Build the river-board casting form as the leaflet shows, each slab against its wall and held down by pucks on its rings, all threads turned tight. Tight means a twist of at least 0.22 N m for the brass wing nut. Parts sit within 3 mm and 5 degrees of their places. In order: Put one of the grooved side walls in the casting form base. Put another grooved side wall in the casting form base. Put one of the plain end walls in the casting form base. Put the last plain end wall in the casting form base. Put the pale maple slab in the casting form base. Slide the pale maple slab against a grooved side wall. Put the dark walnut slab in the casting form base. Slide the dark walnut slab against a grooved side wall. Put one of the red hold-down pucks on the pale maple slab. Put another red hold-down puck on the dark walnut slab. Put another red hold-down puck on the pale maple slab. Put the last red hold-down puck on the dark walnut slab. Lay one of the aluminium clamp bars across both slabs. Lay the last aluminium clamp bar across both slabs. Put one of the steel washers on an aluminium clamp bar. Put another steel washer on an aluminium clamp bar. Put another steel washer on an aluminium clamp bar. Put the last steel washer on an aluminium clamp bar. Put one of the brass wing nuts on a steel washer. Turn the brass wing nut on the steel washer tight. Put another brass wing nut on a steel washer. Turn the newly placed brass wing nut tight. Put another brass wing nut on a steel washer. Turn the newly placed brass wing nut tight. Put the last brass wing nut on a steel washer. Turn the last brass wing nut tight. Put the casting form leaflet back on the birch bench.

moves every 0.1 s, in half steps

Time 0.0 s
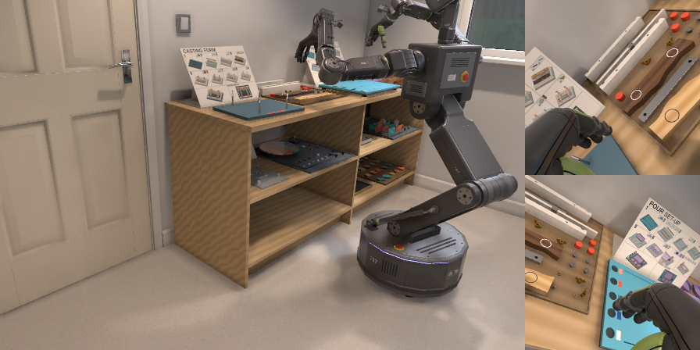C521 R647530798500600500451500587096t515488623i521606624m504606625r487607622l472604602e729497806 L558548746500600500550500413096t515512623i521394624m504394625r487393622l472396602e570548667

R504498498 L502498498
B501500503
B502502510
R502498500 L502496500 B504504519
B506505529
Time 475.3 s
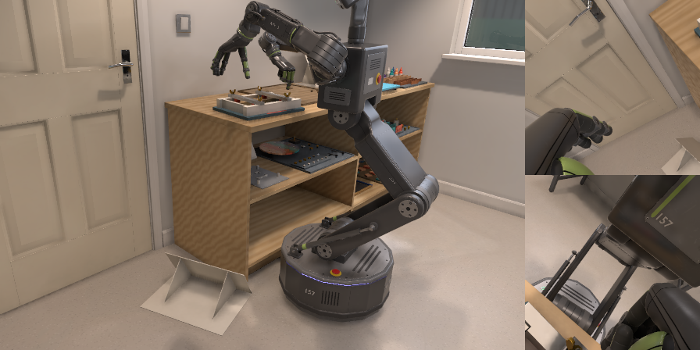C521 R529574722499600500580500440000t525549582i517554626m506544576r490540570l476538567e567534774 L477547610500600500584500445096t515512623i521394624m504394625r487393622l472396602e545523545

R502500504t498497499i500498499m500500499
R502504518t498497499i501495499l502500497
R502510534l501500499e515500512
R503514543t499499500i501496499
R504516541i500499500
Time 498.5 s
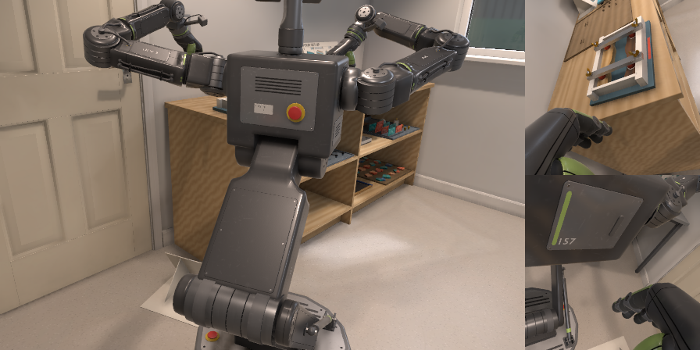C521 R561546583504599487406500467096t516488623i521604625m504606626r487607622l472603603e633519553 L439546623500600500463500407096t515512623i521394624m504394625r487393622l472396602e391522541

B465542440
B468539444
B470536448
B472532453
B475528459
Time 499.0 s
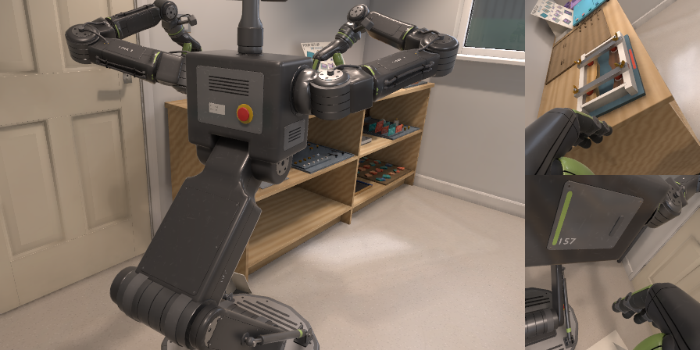C521 R548546565502599487401500486096t516488623i521604625m504606626r487607622l472603603e612519520 L437547629500600500445500417096t515512623i521394624m504394625r487393622l472396602e373522559

B478525464
B481521469
B485517475
B488513481
B492509486
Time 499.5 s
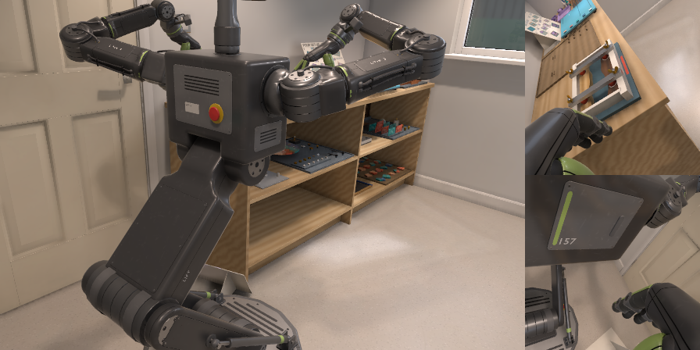C521 R540546557500599487400500496096t516488623i521604625m504606626r487607622l472603603e597519505 L436547632500600500437500422096t515512623i521394624m504394625r487393622l472396602e364522570

B495505492
hold
hold
hold
hold
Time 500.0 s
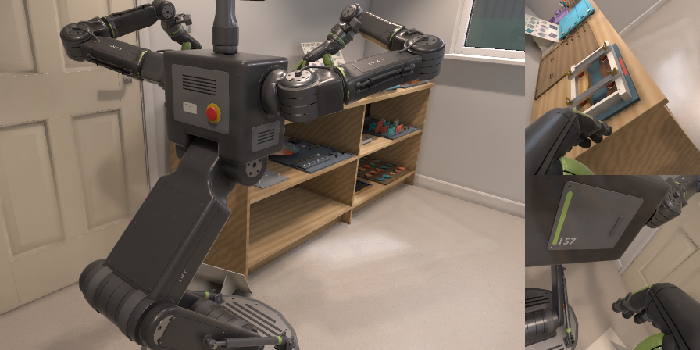C521 R540547557500599487400500497096t516488623i521604625m504606626r487607622l472603603e595519503 L436547632500600500436500423096t515512623i521394624m504394625r487393622l472396602e363522571

hold
hold
hold
hold
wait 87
Li501500500r500508501l500501501
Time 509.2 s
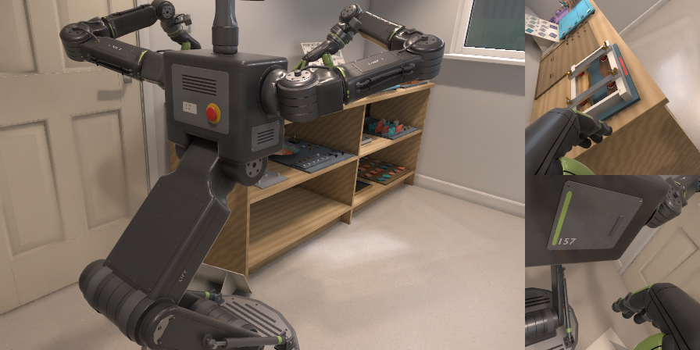C521 R539546557500599487400500497096t516488623i521604625m504606626r487607622l472603603e595519503 L436547632500600500436500423096t515512623i521394624m504394625r487393622l472396602e363522571

Li502500500m501500500r500538496l502520507
Lm502500500r502563471l505552499
Li502500500r502555450l507563472
Lr502528451l505543453
Lr501506472l502515460
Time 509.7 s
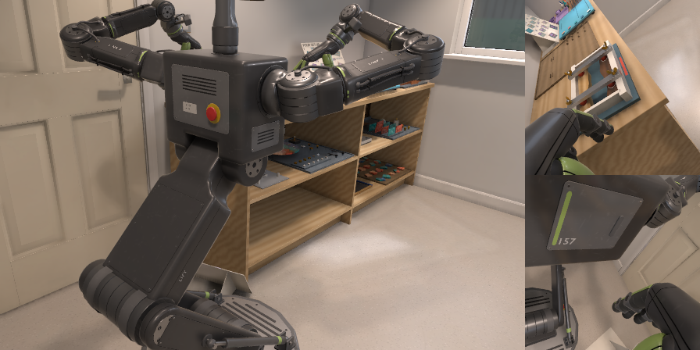C521 R539546557500599487400500497096t516488623i521604625m504606626r487607622l472603603e595519503 L436547632500600500436500423096t515512623i524395624m506394625r490460577l479461580e363522571

Ll500500483
Lr500499497l501500497
Lr500500498l501500498
hold
Lr500500499
L502508500t500491501i500512501m500509500l500500498
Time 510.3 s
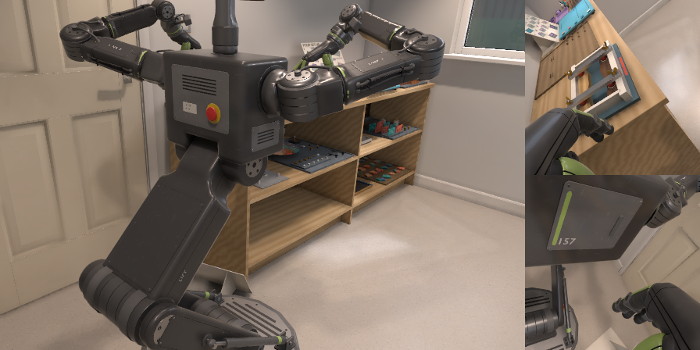C521 R539546557500599487400500497096t516488623i521604625m504606626r487607622l472603603e595519503 L436547632500600500436500423096t515512623i524395624m506394625r490460566l479461561e363522571

L502530500502498498500t500488501i500515501m500512500
L500556500504496498500t500488501i500513500m500512500
L500580502504494498500t500488500i500511500m500512500
L500596504506494497500t500488500i500505500m500512500
L500602504506494497500t500494500i500506500m500510500
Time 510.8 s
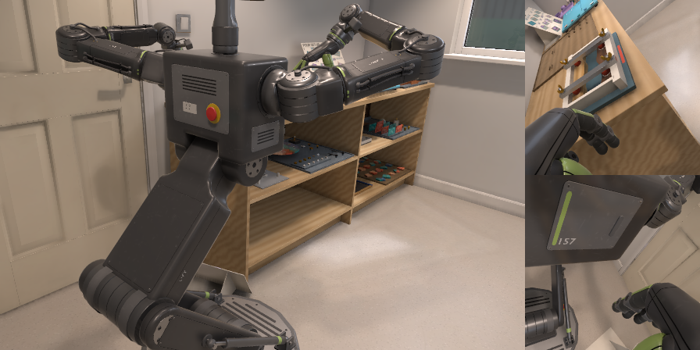C521 R539546557500599487400500497096t516488623i521604625m504606626r487607622l472603603e595519503 L436567634502600503440504420063t515492624i524414625m506414625r490460566l479461560e362523566

L502604502506492497500t500495500i500504500m500505500
L502604502506492497500t500493500i500504500m500502500e501504506
L502604502506494497500t500498500i500501500e498518516
L502604502506494497500t500493500i500504500m500505500r500500499e496532522
L500604504506494499500t500501500i500499500m500501500r501500500e497542528
